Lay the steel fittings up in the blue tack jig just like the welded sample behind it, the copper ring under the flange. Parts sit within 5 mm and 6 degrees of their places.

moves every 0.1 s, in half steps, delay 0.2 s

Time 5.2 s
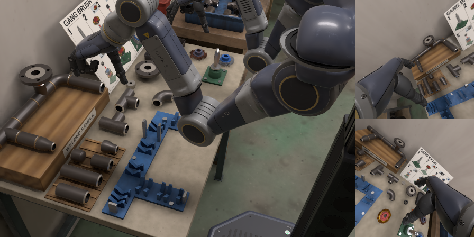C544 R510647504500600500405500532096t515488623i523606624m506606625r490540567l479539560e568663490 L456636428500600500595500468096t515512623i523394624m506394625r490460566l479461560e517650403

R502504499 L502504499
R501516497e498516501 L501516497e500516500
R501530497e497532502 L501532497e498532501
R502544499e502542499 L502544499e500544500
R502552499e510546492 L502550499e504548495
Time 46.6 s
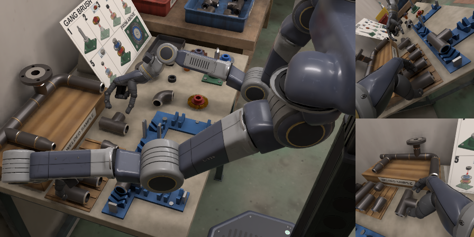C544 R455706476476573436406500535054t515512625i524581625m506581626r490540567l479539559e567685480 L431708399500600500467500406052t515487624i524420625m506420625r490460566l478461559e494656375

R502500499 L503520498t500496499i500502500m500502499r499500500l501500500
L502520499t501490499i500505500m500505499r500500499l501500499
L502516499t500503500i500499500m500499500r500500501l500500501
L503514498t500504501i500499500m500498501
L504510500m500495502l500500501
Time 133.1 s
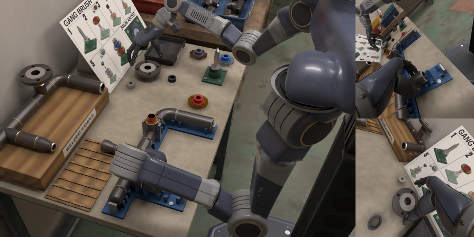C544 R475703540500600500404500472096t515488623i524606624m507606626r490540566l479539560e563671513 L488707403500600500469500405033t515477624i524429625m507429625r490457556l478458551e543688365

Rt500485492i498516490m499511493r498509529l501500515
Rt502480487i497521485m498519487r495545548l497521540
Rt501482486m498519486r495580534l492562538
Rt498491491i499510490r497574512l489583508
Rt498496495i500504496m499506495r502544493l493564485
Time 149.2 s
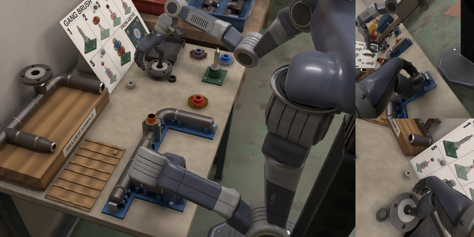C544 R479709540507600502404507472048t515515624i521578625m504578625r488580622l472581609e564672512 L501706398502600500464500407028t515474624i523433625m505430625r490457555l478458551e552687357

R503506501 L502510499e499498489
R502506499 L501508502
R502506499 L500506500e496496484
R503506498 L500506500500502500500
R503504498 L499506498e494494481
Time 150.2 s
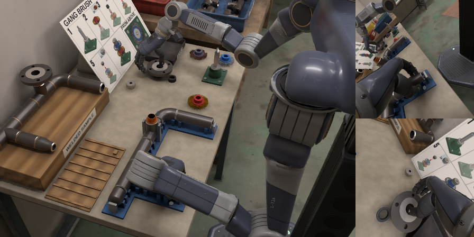C544 R479713540507600502404507472048t515515624i521578625m504578625r488580622l472581609e565673511 L500710398502600499462500408028t515474624i523434625m505430625r490457555l478458551e551686351

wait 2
Rt500503500i500499500r500496500l500496500 L502502499t501483495i499507498m500509497
R499498498t501513499i500494500m500497500 Lt500501500i500501500m500501500
Rt500503500i500498500m500499500l500497500 Lt500501500i500499500m500499500
Rt501513498i500493499m500496500
Rt501516496i500491498m500494499r499494499l500495500 Lt500499500i500498500m500498501
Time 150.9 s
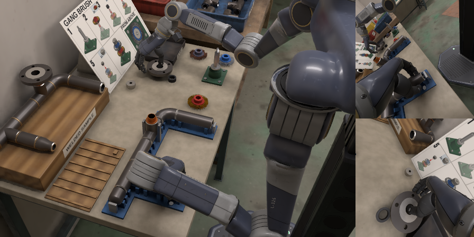C544 R479713540507600502404507472039t516522624i521575625m504577625r488576622l472577609e565673511 L500710398502600500462500408031t515477624i523433625m505430625r490457555l478458551e551686350

Rt502525492i499486497m500492498 Lt500501500i500497500m500497501
Rt501521494i499489498 Lt500502500i500497500m500495501
Rt501517496m500495499r500497500l500496500 Lt500501499m500494501
Rt501519495i500487498 Lt500505499i500495500m500492500r500501501l500501501
Rt503527491i500483496m500493499 Lt500504500i500495500m501497500r500501502
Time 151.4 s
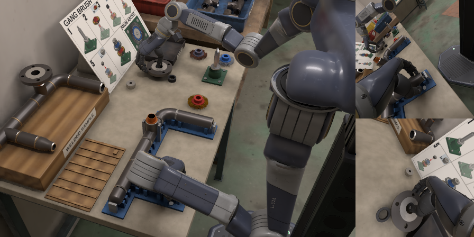C544 R479713540507600502404507472031t516526623i521572625m504572624r487570621l472572609e565673511 L500710398502600499462500408036t515479625i523430625m505426625r490457555l478458551e551686350

Rt503529490r500499500 Li500495500m501500500r500501505l500501504
Rt503530489i499481495m500491498r500497500l501498500 Lm501502500r500501504l500501504
Rt503530489 Lr500501506l501501506
Lr500501505
Lr500501505l501501504
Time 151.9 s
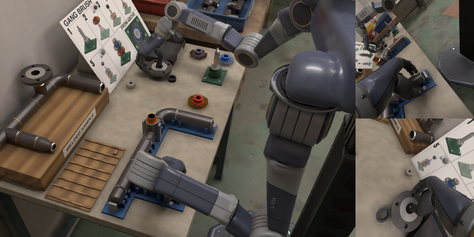C544 R479713540507600502404507472030t515526624i521571625m504571625r487567621l472569609e565673511 L500710398502600499462500408045t515483624i523424625m506423625r490459560l478460555e551686350

Lr500500502l500500502
Lr500500501
Rt503528490i500482496
hold
Rt502526491i500483496m501492498
R502498499i500484496 L501490497e492496486
R502496499t502524492m500493498 L502482499
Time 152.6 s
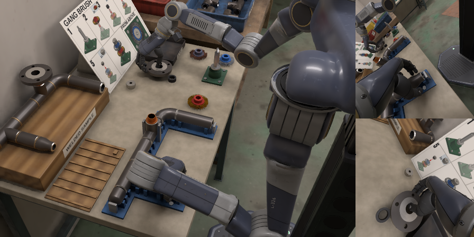C544 R479713540507600502404507472030t516526624i521571626m504571625r487566621l473568609e565672511 L500710398502600499462500408045t515483624i523424625m506423625r490460565l479461559e551686350

R501494497t502523493i499485496 L502476499e484490475
L502474499e482488471
R502492499t502522493i499486496 L501476497501500502500e483488473
L499480498502498503500i500499500m500499500
R502490499m501494498 L495482498501498506500e492490482
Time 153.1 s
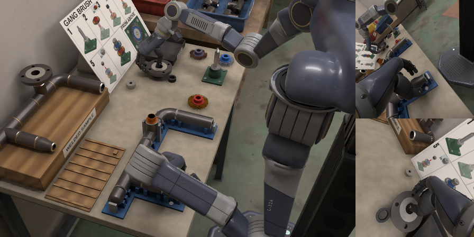C544 R479712540507600502404507472031t515526624i520571625m504571625r487566621l473568609e565673511 L500705398502600499462500408045t515483624i523424625m506423625r490460565l479461559e548684345

R503490498 L490486499503498510500e493488479
R503490496t502524492i500485496m501493498 L487488498506498515500e501492481
R501490497m500493498 L486488499507498517500
R502490499 L484490500507496517500e506498494
R503490501 L481492499507496517500
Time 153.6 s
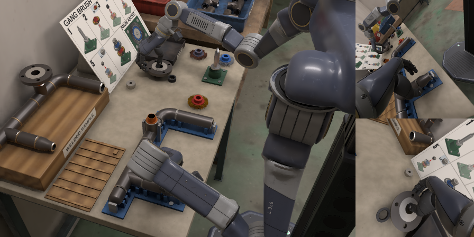C544 R479712540506600502404507472031t515526624i521571625m504571625r487566621l473568609e565673511 L497701399493600502463499407046t515483624i523423625m506422625r490460565l479461559e547681340

L480492497507498517500
L481492499507496517500
L483492498505496518500
L485490497505498518500
L487492498506498515500e514508517
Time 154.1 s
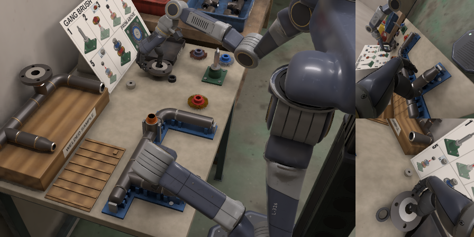C544 R479711540506600502404507472031t515526624i521571625m504571625r487566621l473568609e565673511 L491698399477597508467500406046t515483624i523423625m506422625r490460565l479461559e550682341

L492496498506498510500
L497498499e506506515
hold
hold
hold
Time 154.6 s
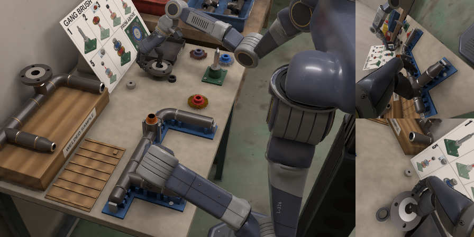C544 R479711540506600502404507472031t515526624i521571625m504571625r487566621l473568609e565673511 L487697399468594511468500405046t515483624i523423625m506422625r490460565l479461559e554684345

hold
R501496497
R501498497
R501500497
R501500497
R502500499
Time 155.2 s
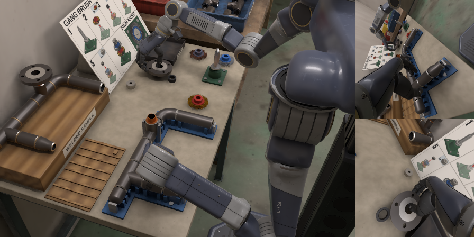C544 R479711540507600502404507472031t515526624i521571625m504571625r487566621l473568609e565673511 L487697399468594511468500405046t515483624i523423625m506422625r490460565l479461559e554684345

R502500499t502518495i500488497m500494498
Rt500506499i500496500m500498500
Rt500499500i500501500m500501500r500501500l500501500
Rt500497500i500502500m500502500r500503500l500503500
Rt500497500m500502500r500503500
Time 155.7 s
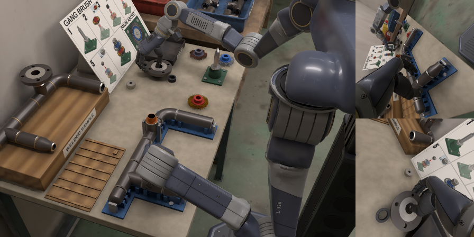C544 R479712540507600502404507472032t515525624i521572626m504572626r487566621l473568609e565672511 L487697399468594511468500405046t515483624i523423625m506422625r490460565l479461559e554684345

Ri500501500
Rt500495500i500504500m500504500r500505500l500505500
Rt500493500i500506499m500505499r500509500l500509500
R502500499i500504499m500503499
Ri500499500m500500499
Rm500499500
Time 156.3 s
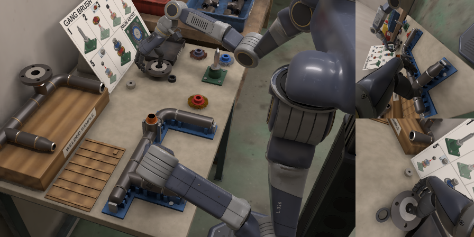C544 R479712540507600502404507472046t515518624i521579625m504578625r487575622l473577610e565672511 L487697399468594511468500405046t515483624i523423625m506422625r490460565l479461559e554684345

Rl500501500
hold
hold
R502490499i500501500
R503482498t500497500i500504500m500503500r500503500l500503500
R504478500
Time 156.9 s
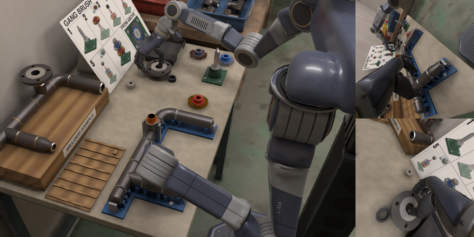C544 R479712540507600502404507472047t515516624i521577625m504577625r487578621l473580609e565672511 L487697399468594511468500405046t515483624i523423625m506422625r490460565l479461559e553684345

R507482501499500503500t500496500i500504500m500504500r500504500l500504500
R514486504498500505500t500490500i500510500m500510500r500510500l501507500
R521490504498500508500t500496500i500503500m500504500r500504500l500504500
R524492502497500511500t500490500i500509500m500510500r500510500l500506499
R526494502497500511500t500497500i500502500m500503500r500503500l500503499
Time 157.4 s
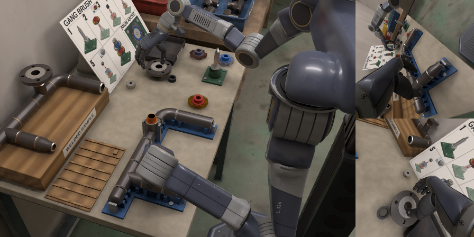C544 R481708541504600502404504472062t515509624i521586626m504585625r487586622l473587609e566673511 L487697399468594511468500405046t515483624i523423625m506422625r490460565l479461559e553684345

R525492504497500511500t500489500i500511500m500510500r500511500l500509496
R524494505496500509500t500497500i500503500m500502500r500503500l500504499
R517500502496500509500t500490500i500510500m500510500r500510500l500508497
R513506502t500497500i500503500m500504500r501503500l500502500
R509512500499500503500t500490499i500508499m500512500r501510500l500508496
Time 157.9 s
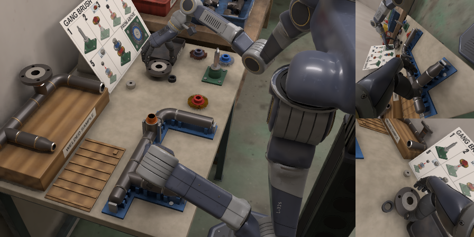C544 R487706542494600498404494472080t515499624i521594626m504594625r487595622l472595607e572677508 L487697399468594511468500405046t515483624i523423625m506422625r490460565l479461559e553684345

R503516498t500484494i500515493m500516495r500515495l500512493
R501516497t500484493i500516492m500515494
R501514497t500490495i500508495m500510495r500510495
R502516499t500496498i500504497l500504497
R502516499l499504497
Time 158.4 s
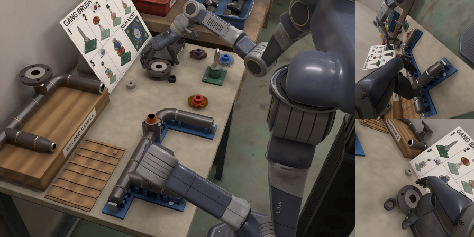C544 R488710542492600498404492472096t515479619i521612621m503614621r487613618l473608600e573678507 L487697399468594511468500405046t515483624i523423625m506422625r490460565l479461559e553684345

R502514499
R501512497t500500499l499503497
hold
hold
R502498499
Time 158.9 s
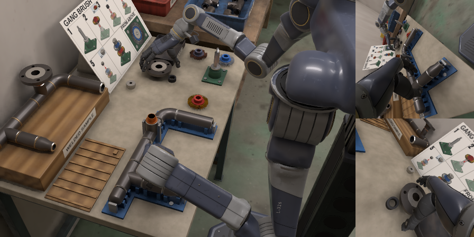C544 R488714542492600498404492472096t515478618i521615619m503616620r488616616l472611597e574679506 L487697399468594511468500405046t515483624i523423625m506422625r490460565l479461559e553684345

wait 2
R503502501t500503501i500497501m501499500r500498501l500501500
R503504501t500509503i500494502m501497501r500494504l500497502
R503504501t500505503i500494503m500495503r500495503l500496503
R502502499i500497502r500495503
Rt500500501i500501501m500496503
R502500499t500502500i499500500m500500499r500497502l500498501
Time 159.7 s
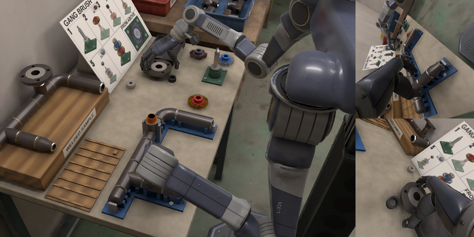C544 R488715542492600498404492472096t515484620i521610621m504614621r488612619l472608600e574679505 L487697399468594511468500405046t515483624i523423625m506422625r490460565l479461559e553684345

Rt500512503i499494502m500498500
Rt501524504i499487503m500495500
Rt501531503i500483504m500492501
Rt501524501
Rt501524501i499483504m500491502r500497500l500498502
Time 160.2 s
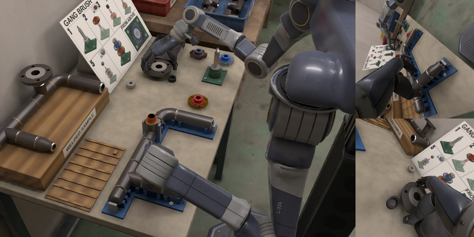C544 R487715542492600498404492472096t515495624i521608622m504609622r488608621l472605601e574679505 L487697399468594511468500405046t515483624i523423625m506422625r490460565l479461559e553684345

Rt500527503i499477506m500486503r500490500l500493504
Rt501529502i499476506
Rt501531502
Rt501533501m500489501r500496501
Rt501534501i498477505m500489501r500496501
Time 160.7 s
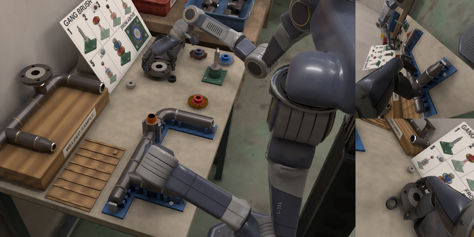C544 R487715542492600498404492472094t515497625i522606624m504605624r487601621l472599605e574679505 L487697399468594511468500405046t515483624i523423625m506422625r490460565l479461559e553684345

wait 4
R504502500
R503500498t500533501m501489501r501496501
R502498499
hold
R504498500
R504496500
R503494501
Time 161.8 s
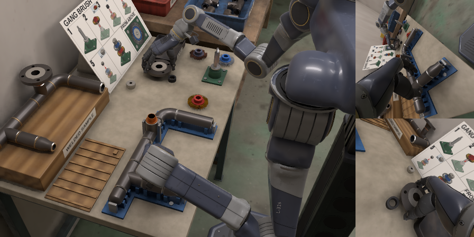C544 R487715542492600498404492472094t516497625i521607624m504605625r487600622l472598605e574679506 L487697399468594511468500405046t515483624i523423625m506422625r490460565l479461559e553684345

hold
R502492499t499532501r502496501
hold
R502492499
hold
Rr501497500
hold
R502492499
hold
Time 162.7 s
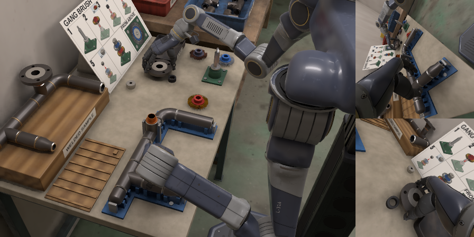C544 R488714542492600498404492472094t515497625i521607624m504605625r488600622l472598605e574679506 L487697399468594511468500405046t515483624i523423625m506422625r490460565l479461559e553684345

hold
R502490499
hold
R501490497
R501490497
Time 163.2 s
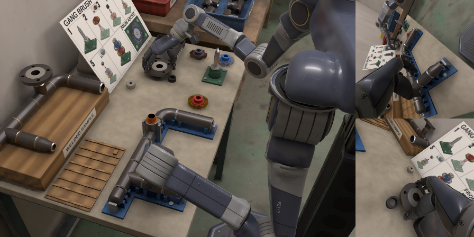C544 R488714542492600498404492472094t515497625i522607624m504605625r488601622l472598605e574679506 L487697399468594511468500405046t515483624i523423625m506422625r490460565l479461559e554684345

R501490497
R502490499t499533501i497477505m501490501r502496501
R502490499
R502490499
R503486496
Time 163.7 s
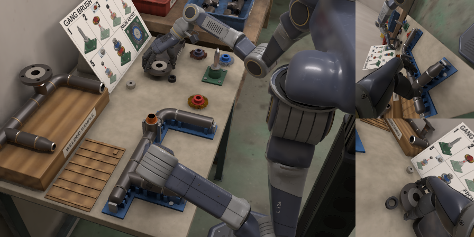C544 R488713542492600498404492472094t515497625i521607624m504605625r488601622l472598605e574679506 L487697399468594511468500405046t515483624i523423625m506422625r490460565l479461559e554684345

R503486496
hold
hold
hold
hold
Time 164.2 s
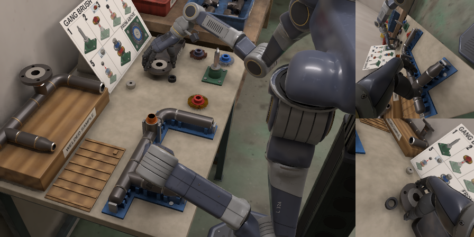C544 R488712542492600498404492472094t515497625i521607624m504605625r488601622l472598605e574679506 L487697399468594511468500405046t515483624i523423625m506422625r490460565l479461559e554684345

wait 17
Rt500533501m501491500r501496501
hold
hold
hold
R496490489
R488488479
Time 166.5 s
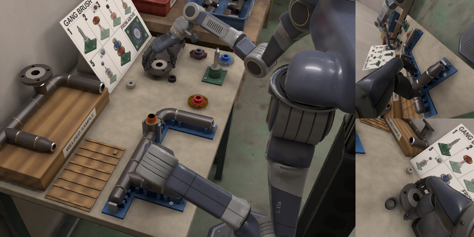C544 R488712542492600498404492472094t515497625i521606624m504605625r488601623l472598605e574679506 L487697399468594511468500405046t515483624i523423625m506422625r490460565l479461559e554684345

R481486462
R477486451
R477488442
R481488437
R485492433
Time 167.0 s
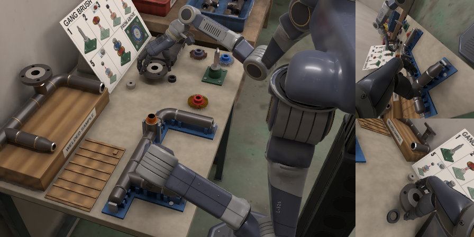C544 R483711533492600498404492472094t515497625i521606624m504605625r488601623l472598605e573680504 L487697399468594511468500405046t515483624i523423625m506422625r490460565l479461559e554684345

R490492432
R490494432
R490494432
R488496438
R489496444e504504491
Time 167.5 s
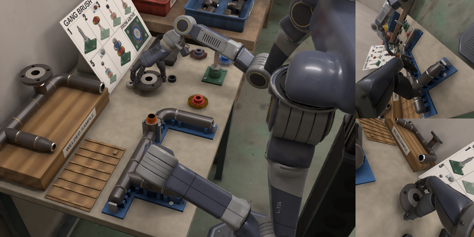C544 R479710516492600498404492472094t515497625i521606624m504605625r488601623l472598605e574683497 L487697399468594511468500405046t515483624i523423625m506422625r490460565l479461559e554684345

R494500456
R498504467
R500506475
R501506481
R501508490
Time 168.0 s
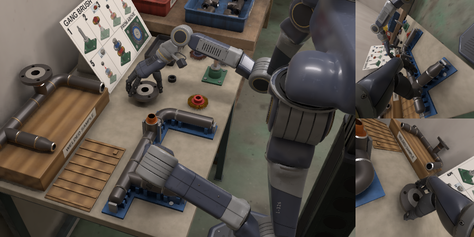C544 R476712503492600498404492472094t515497625i521606624m504605625r488601623l472598605e575684493 L487697399468594511468500405046t515483624i523423625m506422625r490460565l479461559e554684345

R502506499
R503502501
hold
hold
R503506501t500517502i499490503m500496500r501498500
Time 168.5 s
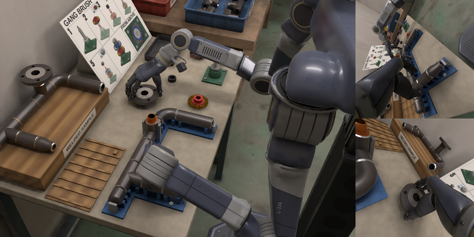C544 R476714501491600498404491472094t515497625i521606624m504605625r488601623l472598605e576685492 L487697399468594511468500405046t515483624i523423625m506422625r490460565l479461559e554684345

Rt500501500i501500500m500500501r500501500
Rt500499500i500501499m500502500r500502500l500502499
Rt500498500i500502499m500502500r500502500l500503498
Rt500498500i499506497m500504499r500504499l500505497
Rt500494497i499508495m500507496r500508497l500509495
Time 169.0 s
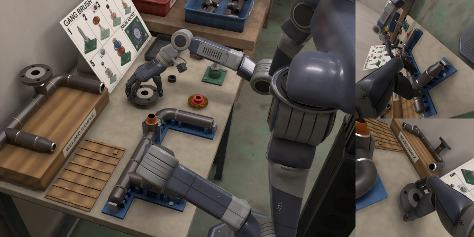C544 R476714501491600498404491472096t515493625i521608623m504607625r488602622l472599605e576685492 L487697399468594511468500405046t515483624i523423625m506422625r490460565l479461559e553684345

Rt500487494i500510493r500509496l500510494
Rt501486493i500510492r500507497l500506496
Rt501489494i501503497m500501500r500504498
Rt500498499i500497502
Rt500502501i500495504
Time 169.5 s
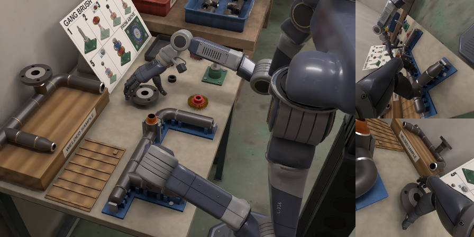C544 R476715502492600498404492472096t515479618i521618617m504614621r488612619l472610598e576685492 L487697399468594511468500405046t515483624i523423625m506422625r490460565l479461559e553684345

Rt502504502
Rt500502501i500498501
Rl500501500
Rt499496497i500507494m500508494r500508495l500508494
Rt504491494i500509493m500509493r500507495
Rt500492495r500507494l500505496
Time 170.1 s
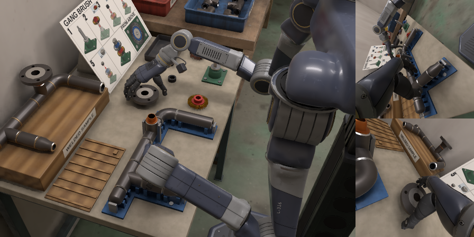C544 R476715502492600498404492472096t516480619i521613620m504614622r487614618l472611598e576685492 L487697399468594511468500405046t515483624i523423625m506422625r490460565l479461559e553684345

Rt498495497i500504498m500503498r500504497l499504496
Rt497499499i500501500
hold
R499500498t500499499r500501499l500501499
R496500497499500503500i500500499
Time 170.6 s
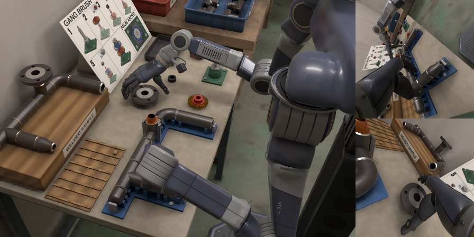C544 R476715502492600498404492472096t515472614i521622614m504623615r487623611l471618591e576685492 L487697399468594511468500405046t515483624i523423625m506422625r490460565l479461559e553684345

R492500498498500505500t500498499i500501499m500501499l500501499
R490500499498500505500
R490500499498500505500t500499499i500502499m500502499r500501499l500501499
R492500498t500499499m500501499
R494500497499500503500l500501499
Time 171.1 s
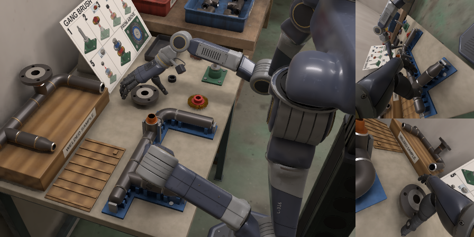C544 R474715501489599497405489472096t515470613i521623613m504623614r487624611l471619590e575685492 L487697399468594511468500405046t515483624i523423625m506422625r490460565l479461559e553684345

hold
hold
hold
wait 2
R503502501499500498500t500502501i500499501r500498502l501498502
R503502501501498497500t500507504i500496502m500498501r500494505l501495505
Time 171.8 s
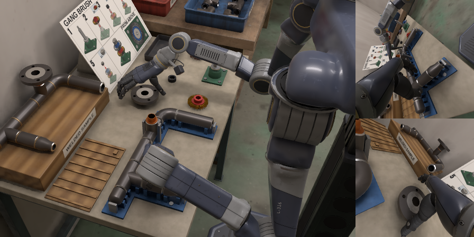C544 R472715501487599496405487472096t515469612i521624612m504624613r487625610l471621589e575685492 L487697399468594511468500405046t515483624i523423625m506422625r490460565l479461559e553684345

R502502499t500504503i500494504m500495504r500495504l501496504
R502504499t500499500r500496503l500497503
Ri500499501m500498502r500498501l500498502
Rt500504502m500501499r500498501l500498502
hold
